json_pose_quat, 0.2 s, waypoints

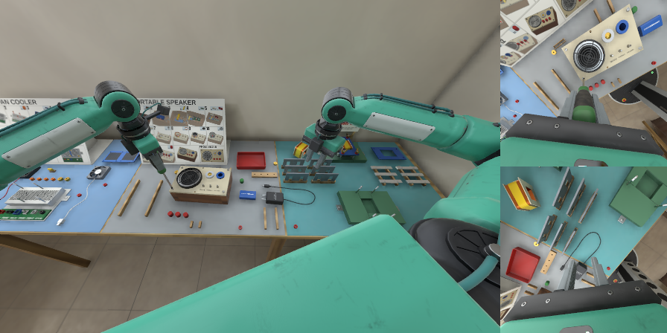R 424 -373 188, -1 0 -100, -94 -34 0, 30. L 565 126 221, 2 -1 -100, -90 -43 -1, 29. Base. Head -20 49. Camera 128 -28 614, 62 -23 -75, -34 -94 0
{"right": {"position": [0.424, -0.373, 0.188], "rotation": [0.000, 0.818, -0.575, -0.003], "gripper": 0.030}, "left": {"position": [0.565, 0.126, 0.221], "rotation": [0.002, -0.845, 0.534, -0.009], "gripper": 0.029}, "base": [0.000, 0.000, 0.000], "head": [-0.351, 0.849]}

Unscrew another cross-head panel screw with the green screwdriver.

{"left": {"position": [0.565, 0.126, 0.218], "rotation": [0.000, -0.955, 0.297, -0.009], "gripper": 0.000}, "head": [-0.352, 0.849]}
